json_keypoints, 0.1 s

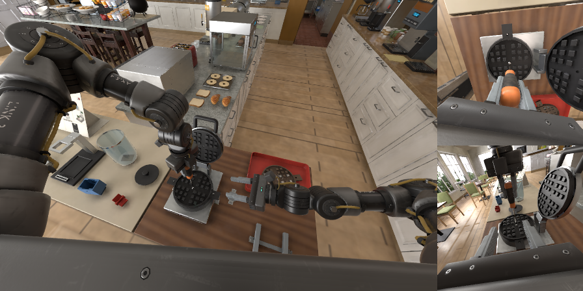R 344 -33 1098, 25 93 -28, 97 -25 0, 54. L 404 142 1100, -2 0 -100, 84 -53 -1, 29. Base. Camera 126 4 1611, 62 3 -78, 6 -100 0
{"right": {"points": [314.3, -144.3, 1131.2, 308.1, -23.4, 1097.8, 379.3, -42.2, 1098.0]}, "left": {"points": [405.9, 142.5, 1219.6, 424.5, 129.2, 1099.2, 383.1, 155.3, 1099.9]}, "base": [0.0, 0.0, 0.000]}

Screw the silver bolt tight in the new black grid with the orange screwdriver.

{"right": {"points": [314.4, -144.3, 1131.5, 308.0, -23.5, 1097.9, 379.3, -42.2, 1098.1]}, "left": {"points": [405.5, 145.6, 1219.4, 413.8, 144.3, 1099.3, 393.8, 144.3, 1099.6]}}
